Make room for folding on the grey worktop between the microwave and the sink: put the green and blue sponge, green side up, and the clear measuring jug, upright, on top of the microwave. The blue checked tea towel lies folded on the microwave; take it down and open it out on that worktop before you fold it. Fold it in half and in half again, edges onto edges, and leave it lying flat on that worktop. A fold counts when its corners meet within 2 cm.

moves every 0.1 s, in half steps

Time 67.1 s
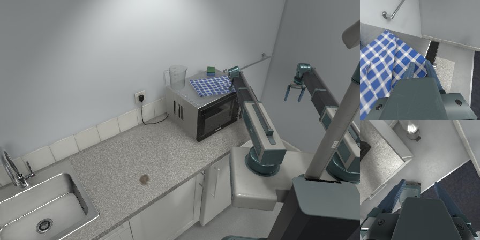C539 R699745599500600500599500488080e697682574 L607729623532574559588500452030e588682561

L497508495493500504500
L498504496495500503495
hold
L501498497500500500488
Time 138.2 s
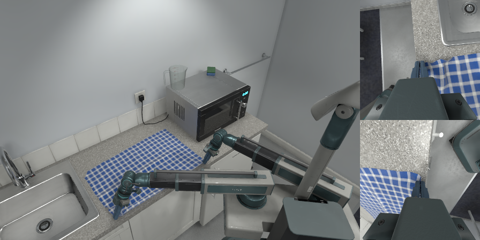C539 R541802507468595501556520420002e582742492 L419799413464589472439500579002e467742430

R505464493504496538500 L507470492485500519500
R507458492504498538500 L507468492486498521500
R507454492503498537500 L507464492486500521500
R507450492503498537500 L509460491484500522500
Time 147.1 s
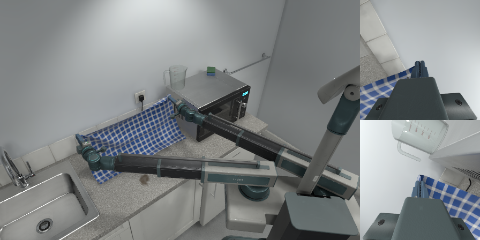C539 R484729586445504584529594515002e540726520 L363729492439503579517403517002e427726441

R502446499e496458502 L504444498e498458501
R502446499e496458500 L504444498e498458501
R502446499e496458500 L502446499e496458502
R504448498e498456501 L502446499e496456502
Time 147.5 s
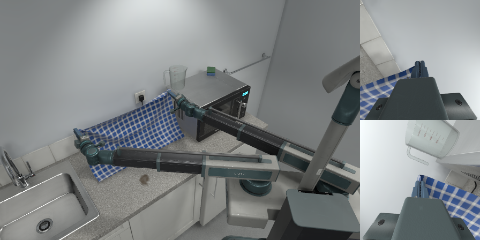C539 R484717586445504584529594515002e539716520 L363718492439503579517403517002e427716441

R504448498e498458501 L502446499e498458501
R502448499e496458502 L504446498e497458499
R502446499e496458502 L504444498e497458499
R502446499e496456500 L502446499e496456500
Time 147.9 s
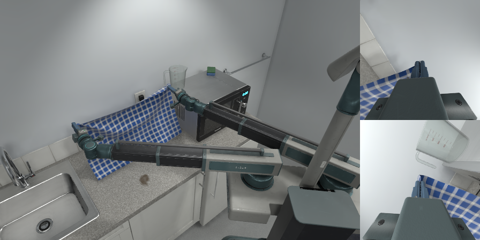C539 R484708586445504584529594515002e539706520 L363708492439503579517403517002e427706441

R504446498e496458500 L502446499e496458500
R504446498e498456501 L502446499e496456500
R504446498e496458502 L504444498e497458499
R503446501e496456502 L504444498e497456499
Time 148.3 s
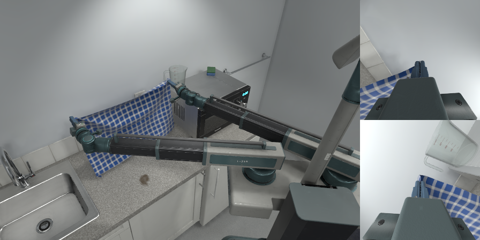C539 R484699586445504584529594515002e540696520 L363699492439503579517403517002e427696441

R503446501e496458502 L502446499e496458500
R502450499e496458500 L502448499e496458500
R504456498e496458500 L502454499e496458500
R504466498e496464500 L504464498e496464500
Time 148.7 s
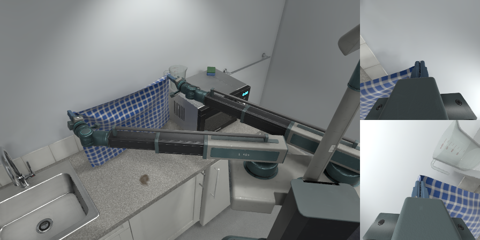C539 R484689586445505584530594514002e540686520 L363689492439505579516403519002e427686441

R504478498e496480500 L504476498e496480500
R502488499 L502488499
hold
hold
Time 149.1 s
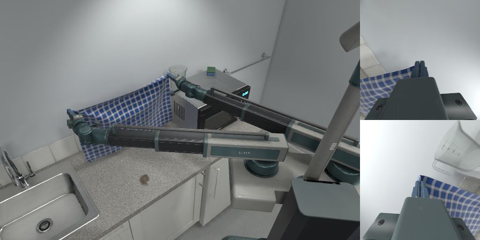C539 R484687586445505584530594514002e540683520 L363687492439505579516403519002e427683441

hold
hold
hold
hold
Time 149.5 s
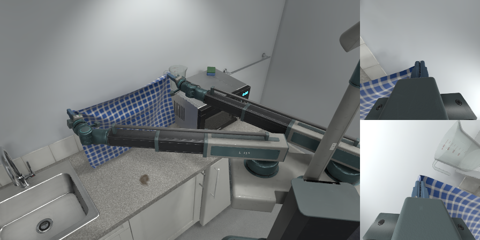C539 R484687586445505584530594514002e540683520 L363687492439505579516403519002e427683441

hold
R506504495496500500500 L505502493498500496500
R511516490488500499500 L510514488495500491500
R514530484481500498500 L516528483492498484500
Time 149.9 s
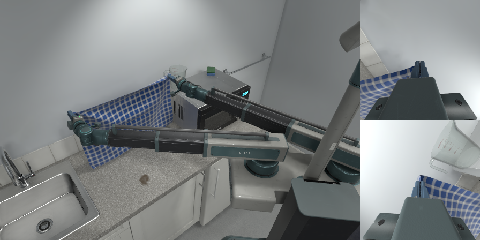C539 R485690585445510583530595508002e540683519 L364690491439510579511403521002e428683440

R519540477477498498500 L519540477489498479500
R527544466473498500500 L527544468488498477500
R535544458471498501500 L533542459488498477500
R541536448475500504500 L543534447492498479500
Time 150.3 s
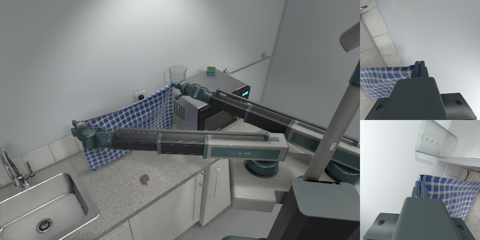C539 R491700577444526579530595490002e546683515 L370701483441526576494404529002e432683436

R548528440478500505500 L547524438495496482500
R553522432480500506500 L553520432495496485500
R557518431482500505500 L554518430494496488500
R554520430483500502500 L555520432493494490500
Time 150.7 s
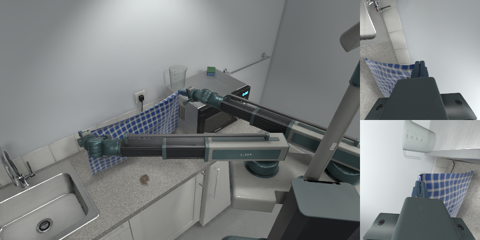C539 R503706563443535574527593477002e558683504 L381706468441535573483407532002e442683425

R554526430482502500500 L555524432487490491500
R555532432480502497500 L555532432481488494500
R553538432480502492500 L553536432477488494500
R550544436480502488500 L550542436472488494500
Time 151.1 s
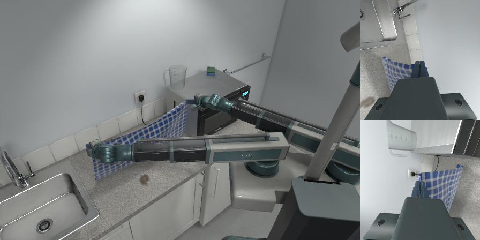C539 R513712550445546570529589465002e569683492 L392713456438546563477412541002e456683418

R550548439479502486500 L549546437470488493500
R546546445479500486500 L544542442471490492500
R540540450479500486500 L540536450475492490500
R528528463485500488500 L529526465480494492500
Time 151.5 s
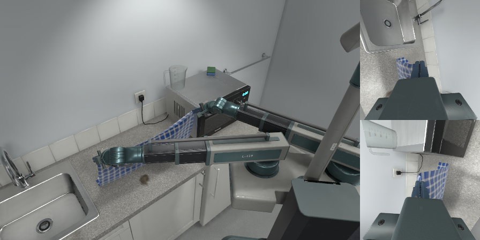C539 R523722537451561562538579452002e575684485 L401722443437561548468424556002e466684416

R521518476489500492500 L519516477486496494500
R512508489 L512506487492498497500
R505502497
hold
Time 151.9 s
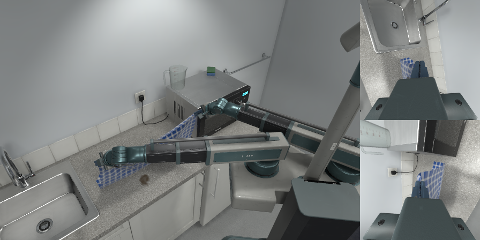C539 R525725534454566559541575448002e576683484 L404725440438566542465428561002e469683416

R502498499500500500500
hold
hold
R503498501
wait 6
R502500499 L502498499
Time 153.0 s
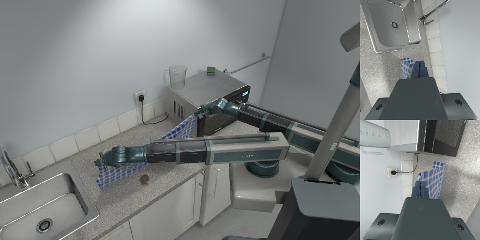C539 R525725534454566559541575448002e576683484 L404725440438566542465428561002e468683416

R502506499e496508500 L502506499e496508500
R503516501e496518500 L502516499e496518500
R503526501e496528502 L503524501e497528499
R503536501e496536502 L503532501e498536501
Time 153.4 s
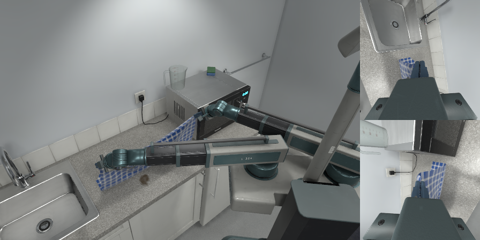C539 R525730534454566559541575448002e576687484 L404730440438566542465428561002e468687416

R504544498e496542502 L503542501e496542500
R504552498e493544504 L502550499e492544502
R502552499500500500500e493544504 L502550499e492544502
R503550501e493544504 L503548501e494544501
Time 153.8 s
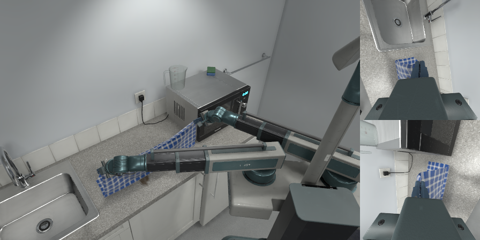C539 R525741534455567558542574447002e575697484 L404741440438567541464429561002e468697416

R503550501e495544503 L503548501e496544500
R502548499e496544502 L502546499e496544500
R502546499e496544500 L502544499e497544499
R502548499e496542502 L504548498e496542500
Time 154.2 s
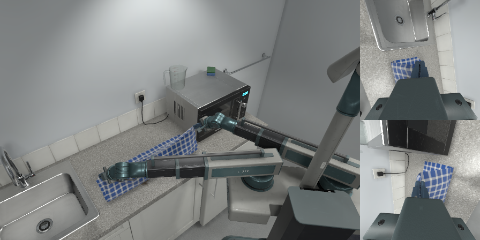C539 R525751534455568558542574447002e575707485 L404751440439567541464430561002e468707416

R503548501e496544502 L504548500e496544500
R503548501e496542502 L503546501e496542500
R502546499e497542499 L502544499e496542500
R502546499e497542499 L502544499e497542499
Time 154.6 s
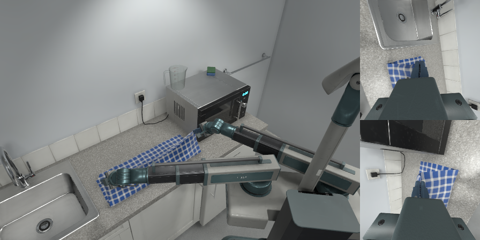C539 R525761534455568558542574447002e575717485 L404761440439567541464430561002e468717416

R502548499e496542502 L502546499e496542500
R503548501e496544502 L502548499e496544500
R503548501e496542502 L503546501e496542500
R502546499e497544499 L503544501e498544501
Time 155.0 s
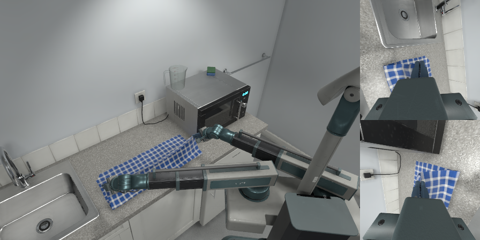C539 R525771534455568558542574447002e575727485 L404771440439567541464430561002e468727416

R502546499e497544499 L502544499e497544499
R504548498e498544501 L502546499e496544500
R503544501e498544501 L502544499e497544499
R503538501e499542498 L503536501e499542498
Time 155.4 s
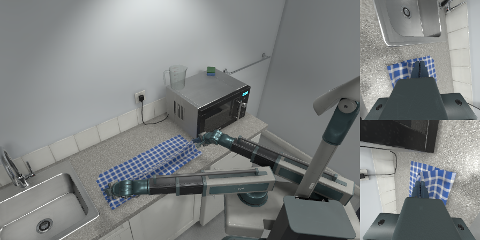C539 R525780534454567559542574448002e575737485 L404781440438567542464429561002e468737416

R502528499e500536496 L502526499e501536497
R502516499e499522498 L502516499e499522498
hold
hold
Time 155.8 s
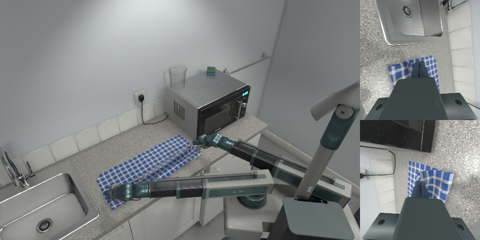C539 R525784534454566559541575449002e576742484 L404784440438566542465428561002e468742416

R502498499
hold
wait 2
R504492495503500501500 L504492495498500505500
R506486490506500504500 L506486490498498510500
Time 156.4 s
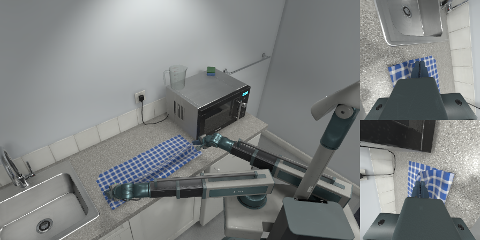C539 R525784534454566560541575449002e576742484 L404784440437565542466428561002e469742416

R510476484510498506500 L508476485497496515500
R512468480515498508500 L510468479494496523500
R514460475519498511500 L514460475492496529500
R513454473522496511500 L515454472490494530500
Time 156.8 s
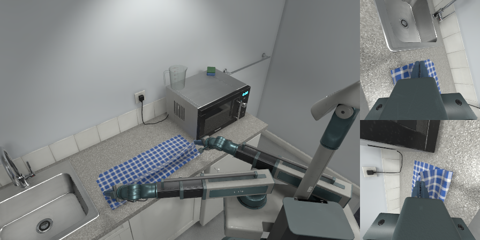C539 R527778530449556565537583458002e581742476 L406778435426556537476427563002e478742415

R515450472523496511500 L515450472490492532500
R516450474523498511500 L515448472490492532500
R515450477523498511500 L514448475487492531500
R514448479525496510500 L513448478484492531500
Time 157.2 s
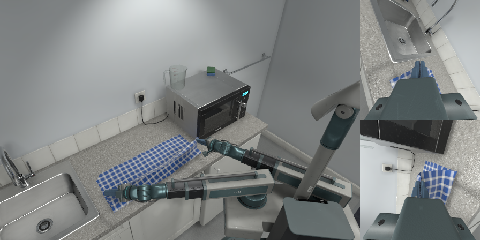C539 R530768524444540572531591474002e588742467 L409768429413540528489429569002e489742415

R515448481524496508500 L515450481481492530500
R513448482524498508500 L514450484481492528500
R513450482524498508500 L512448485481492528500
R514450484523498506500 L512448485482490527500
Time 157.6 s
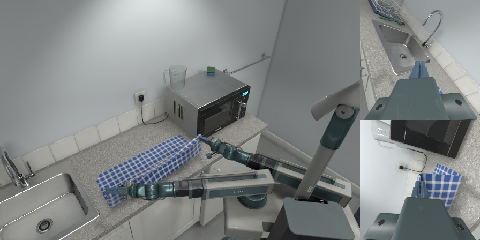C539 R533757520440523577526596491002e593742461 L412758425405524518499438579002e497742417

R513454486521498505500 L513452486485490523500
R511460490518498504500 L512456489486492521500
R510468493513500504500 L509466491489494517500
R506478495509500504500 L506476495494496510500
